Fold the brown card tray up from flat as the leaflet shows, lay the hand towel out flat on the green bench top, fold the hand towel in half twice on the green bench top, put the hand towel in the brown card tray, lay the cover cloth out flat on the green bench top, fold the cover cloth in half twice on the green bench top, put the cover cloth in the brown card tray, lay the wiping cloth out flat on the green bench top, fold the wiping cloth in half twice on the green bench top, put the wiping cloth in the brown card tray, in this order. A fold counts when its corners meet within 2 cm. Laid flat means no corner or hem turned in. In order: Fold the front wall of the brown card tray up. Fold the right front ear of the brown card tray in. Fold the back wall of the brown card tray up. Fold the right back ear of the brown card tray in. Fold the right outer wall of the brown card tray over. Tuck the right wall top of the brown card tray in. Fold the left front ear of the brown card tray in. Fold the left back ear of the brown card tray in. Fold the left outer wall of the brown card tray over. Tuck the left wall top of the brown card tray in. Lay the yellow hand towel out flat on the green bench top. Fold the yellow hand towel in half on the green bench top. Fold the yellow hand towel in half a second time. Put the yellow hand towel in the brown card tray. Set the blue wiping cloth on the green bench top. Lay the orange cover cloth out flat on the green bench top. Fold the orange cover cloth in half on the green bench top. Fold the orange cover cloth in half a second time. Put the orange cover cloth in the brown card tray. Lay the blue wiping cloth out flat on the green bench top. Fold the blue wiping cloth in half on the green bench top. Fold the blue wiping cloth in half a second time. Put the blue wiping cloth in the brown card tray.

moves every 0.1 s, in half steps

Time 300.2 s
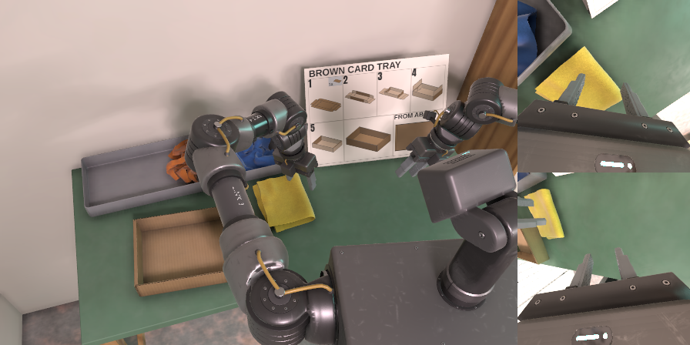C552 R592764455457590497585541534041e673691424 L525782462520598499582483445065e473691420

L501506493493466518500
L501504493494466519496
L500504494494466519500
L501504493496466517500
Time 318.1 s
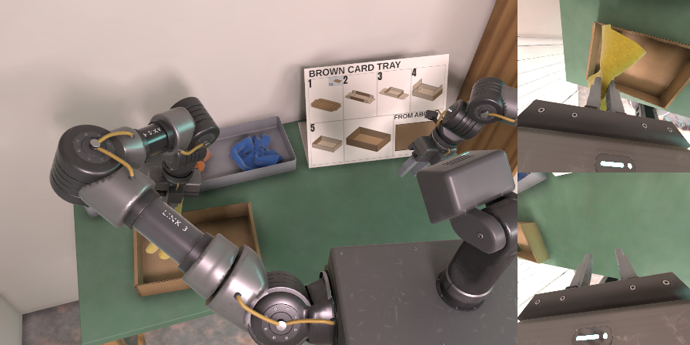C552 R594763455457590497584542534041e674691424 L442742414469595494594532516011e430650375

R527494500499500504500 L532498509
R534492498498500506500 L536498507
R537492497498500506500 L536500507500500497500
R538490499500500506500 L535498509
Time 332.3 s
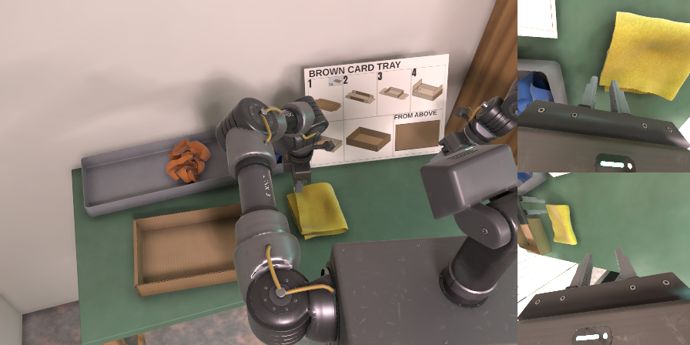C552 R609760455450586495581549532041e688690416 L522790464500600497511497401023e491685425

L497528500506498500500
L499522502504498501500e490528499
L499516502503498500500
L500510500
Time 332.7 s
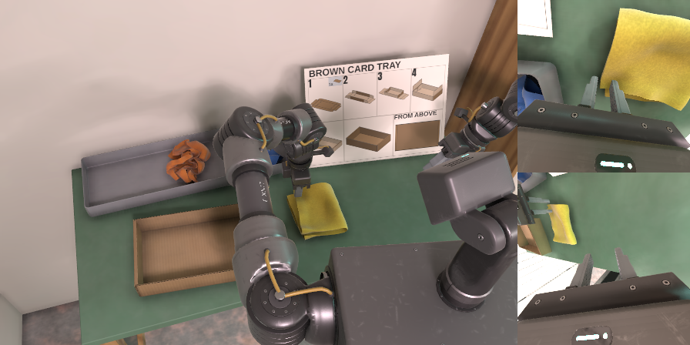C552 R609760454450586495581549532041e688692416 L522794464500600500512500401023e489690424

L499500502500500500494
L500502497500500500500
L501502496500500500489
L500502494
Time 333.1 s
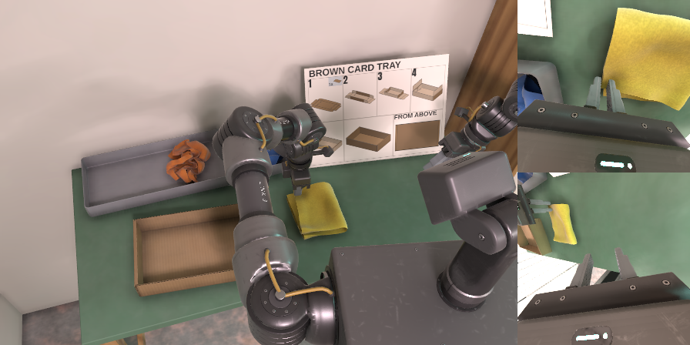C552 R609760454450586495581549532041e688691416 L522794463500600500512500401012e488690424

L500502494500500500496
L500502494
L501502493500500500495
L501502493
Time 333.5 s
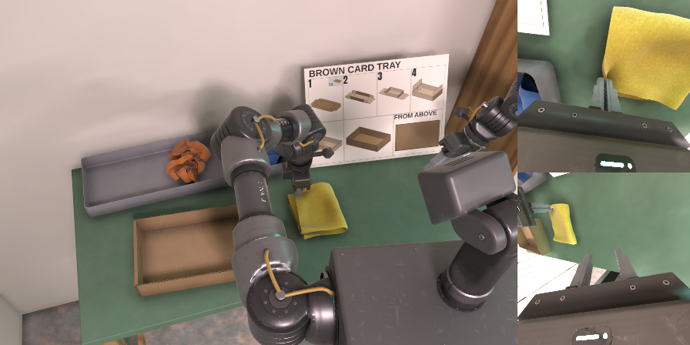C552 R609760454450586495581549532041e688691416 L522794462500600500512500401003e488690424

L502502494
hold
hold
hold
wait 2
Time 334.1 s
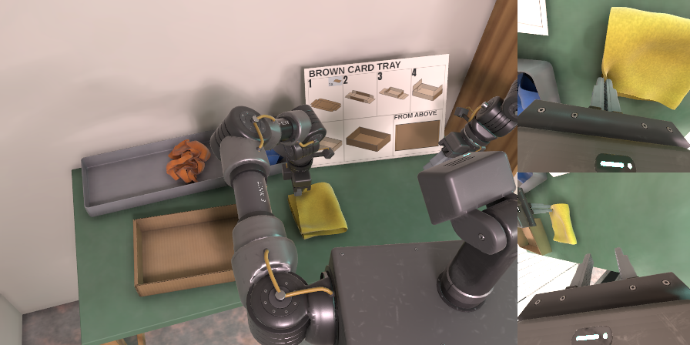C552 R609760454450586495581549532041e688691416 L522794462500600500512500401003e487690424

L503496497
L505488497
L507476495
L510468495
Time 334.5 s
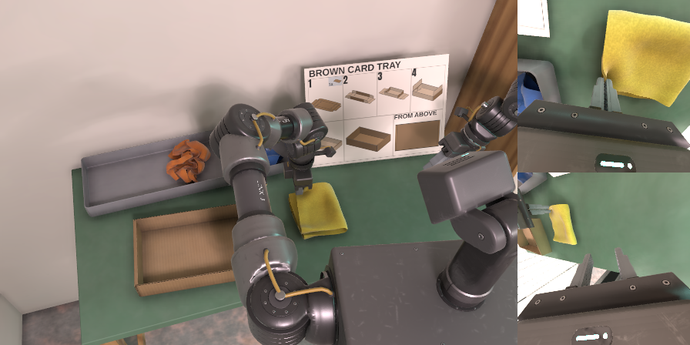C552 R609760455450586495581549532041e688691416 L523791461500600500512500401003e487688424

L510462495
L508464494
L507470495
L505478497
